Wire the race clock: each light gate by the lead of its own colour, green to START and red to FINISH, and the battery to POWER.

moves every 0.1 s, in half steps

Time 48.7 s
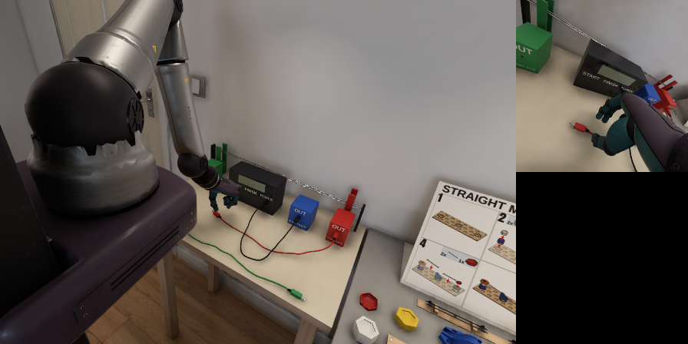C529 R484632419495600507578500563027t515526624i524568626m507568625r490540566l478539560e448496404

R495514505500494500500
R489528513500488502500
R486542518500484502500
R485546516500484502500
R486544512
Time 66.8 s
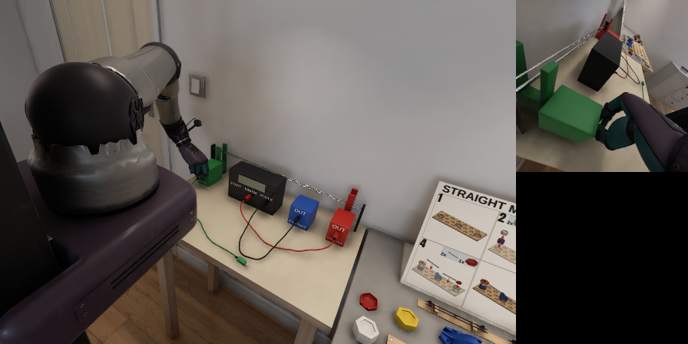C529 R456634467506600508581500441010t513534624i524558626m506560625r490543556l478542551e444526411

R492474484t501491500i500511500m500510500r500499502l500499501
R493452471500502500500t501491500i500510499m500509500r500497503l501497503e493440496
R502438444500512500500t502494500i500506499m500504500r500498506l500499504e515414492
R516438416500526500500t501498500r500499504l500499503e538406488
R534454397500544500500t501500500m500499500r500500503l501499506e561418487
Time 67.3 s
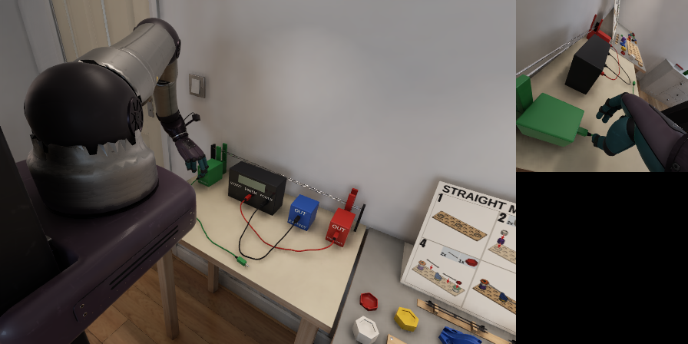C529 R456625458506599508576500436028t514525624i524568625m506568625r490540561l478540554e447512409

R548472389498556500500r500500502e583442487
R557488389498562500500r500500502e590460488
R560496392498564500500r500500502e603470482
R562498392498564500500r500500502e604474478
R563500391499564502500r500500502e616480471
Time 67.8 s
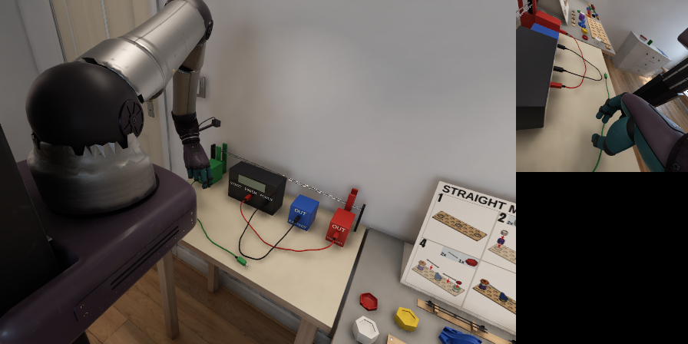C529 R467621435509600504541500409027t515525624i524568625m506568625r490540564l479539559e466501405

R565500389499564502500r500500502e624482461
R564500387500564500500e624484452
R564500387500564500500e624486442
R561502390500564500500e622490434
R559502390499564502500e625496421
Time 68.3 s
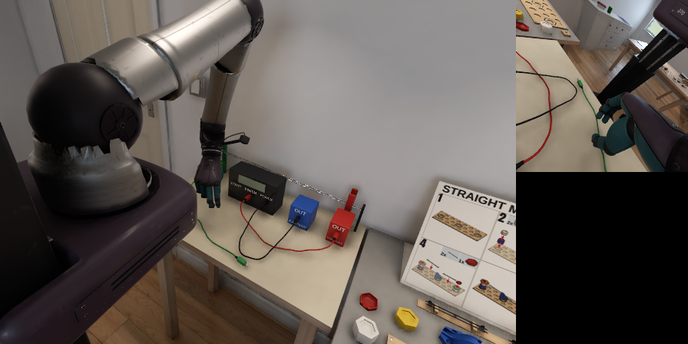C529 R481622410510600500492501400027t515525624i524568625m506568625r490540566l479539559e494497394

R557500391499564502500e613494416
R560502392500562502500e608496405
R561506396500560500500e599500401
R560518402500552500500e584506407
R556526412500542500500
